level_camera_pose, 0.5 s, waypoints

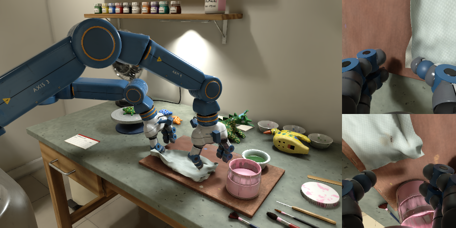R 115 413 678, 12 99 -3, 90 -10 42, 58, tips 0 -41 116, 15 40 117, -15 40 117. L -27 450 846, 42 91 4, -47 25 -85, 30, tips 0 27 116, 15 -25 117, -15 -26 118. Camera 491, 0 37 93, 100 1 0
R529603419512599497590490542058t500500500i500500500m500500500 L493612461542591504453525415030t500500500i500500500m500500500

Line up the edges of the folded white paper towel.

R532610422503599490596500529059 L493613462542591504454526415032t500501501m500501501
